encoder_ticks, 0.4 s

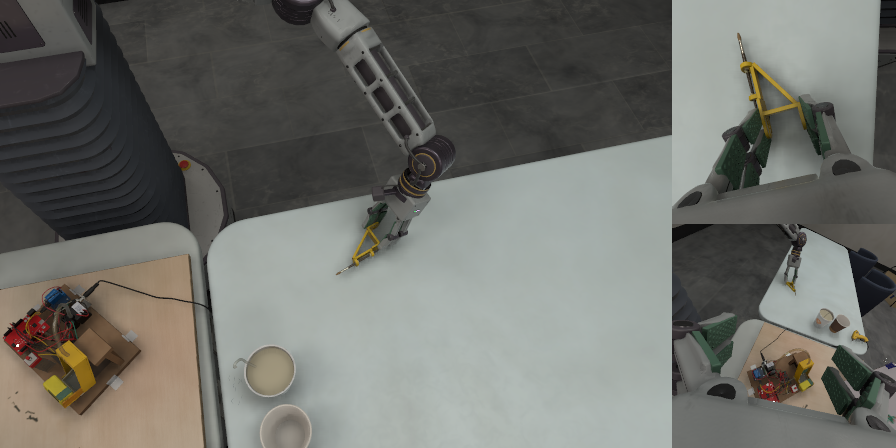R joints 45 39 -32 112 99 -81 141, 509 -44 363, -3 81 -59, 100 7 4, 112. L joints 49 75 -77 52 -53 69 -108, 474 688 9, 14 -40 -90, -94 -34 1, 49. Torso joints 356. Camera 945 478 1010, -45 10 -89, 22 98 0
2563,2490,1690,3328,3172,1125,3651,112,2605,2907,1171,2640,1439,2830,816,49,356

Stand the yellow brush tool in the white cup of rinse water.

2563,2491,1690,3328,3173,1125,3651,112,2639,2953,1168,2751,1356,2796,891,38,356
